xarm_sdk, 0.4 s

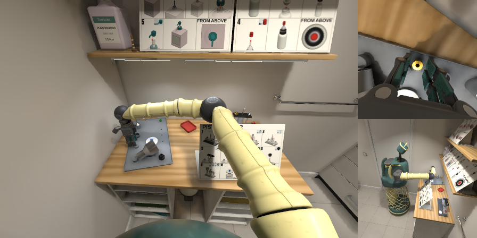R 674 328 34, 0 0 -100, 98 19 0, 38. Base. Camera 137 2 641, 79 2 -61, 3 -100 0
arm.set_servo_cartesian([674.0, 328.3, 34.1, -179.8, 0.0, 101.2])
arm.set_gripper_position(289)
base.move(0.0, 0.0, 0.0)

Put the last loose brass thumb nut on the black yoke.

arm.set_servo_cartesian([674.1, 329.1, 31.2, -179.8, 0.0, 101.2])
